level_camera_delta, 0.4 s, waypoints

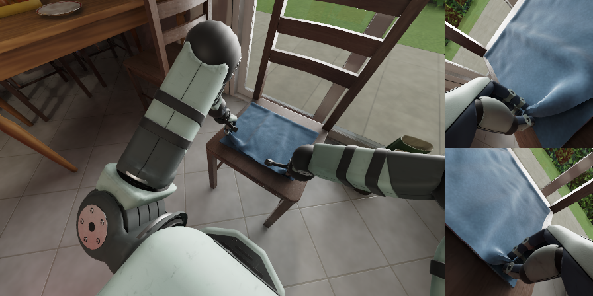R 250 573 294, -1 100 -2, 57 3 82, 4, tips 13 29 105, 18 46 106, 3 44 107, -11 42 103. L 28 569 484, -9 99 -11, -57 -15 -81, 5, tips 12 -28 106, 18 -47 106, 3 -44 107, -11 -43 103. Camera 1050, 0 82 57, 100 0 0

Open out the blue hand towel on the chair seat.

R501500501500500501496t501521494i499486496m501490497r500497500 L501500501499500500495t502473489i498518494m501510495r500504500
